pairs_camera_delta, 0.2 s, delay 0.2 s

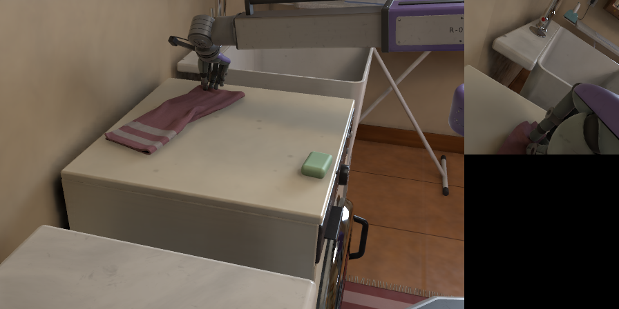R -72 -204 1558, -12 82 56, 35 -49 80, 0, tips 15 38 123, 21 53 121, 4 51 125, -13 48 120, -28 50 106. Camera 1448, 0 -88 -48

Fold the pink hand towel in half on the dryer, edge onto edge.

position x=+10 y=-9 z=+0 thumb thumb_x=+5 thumb_y=+39 thumb_z=-23 index index_x=-2 index_y=-19 index_z=-9 middle middle_x=+2 middle_y=-14 middle_z=-8 ring ring_x=+0 ring_y=+1 ring_z=+0 little little_x=+0 little_y=+0 little_z=+0
